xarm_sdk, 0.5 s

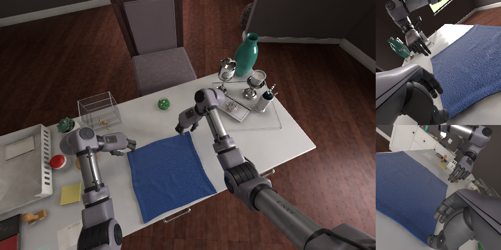R 553 -139 817, -1 7 -100, -1 100 7, 32, tips 15 23 124, 23 70 125, 5 70 125, -11 40 66, -27 37 59. L 548 153 817, 0 -7 -100, -7 100 -7, 31, tips 15 -24 124, 23 -70 125, 5 -70 125, -11 -40 65, -27 -37 59. Base. Head -20 62. Camera 220 -22 1544, 44 -16 -88, -34 -94 0
right.set_servo_cartesian([552.7, -139.1, 817.1, 176.0, -0.3, -179.6])
right.set_gripper_position(285)
right.move_thumb(15.1, 23.0, 124.3)
right.move_index(22.5, 70.0, 125.2)
right.move_middle(5.0, 70.2, 125.2)
right.move_ring(-11.3, 39.6, 65.9)
right.move_little(-27.0, 37.2, 59.4)
left.set_servo_cartesian([548.5, 152.9, 817.3, -176.0, -0.1, -176.0])
left.set_gripper_position(277)
left.move_thumb(14.8, -23.7, 123.9)
left.move_index(22.6, -70.0, 124.6)
left.move_middle(5.0, -70.1, 125.1)
left.move_ring(-11.3, -39.9, 65.2)
left.move_little(-26.9, -37.1, 59.3)
base.move(0.0, 0.0, 0.0)
head.move(-19.9, 62.1)

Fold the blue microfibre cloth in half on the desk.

right.set_servo_cartesian([555.3, -141.4, 806.4, 176.0, -0.2, -179.7])
right.set_gripper_position(308)
right.move_thumb(15.2, 22.6, 124.9)
right.move_index(22.5, 71.8, 125.0)
right.move_middle(5.0, 71.6, 125.2)
right.move_ring(-11.3, 40.2, 66.7)
right.move_little(-27.1, 37.8, 60.2)
left.set_servo_cartesian([549.9, 154.1, 807.1, -175.9, 0.1, -176.0])
left.set_gripper_position(303)
left.move_thumb(15.3, -21.9, 123.7)
left.move_index(22.6, -71.0, 124.4)
left.move_middle(5.0, -71.5, 125.1)
left.move_ring(-11.3, -39.9, 66.6)
left.move_little(-27.1, -37.7, 60.1)
head.move(-20.1, 62.0)
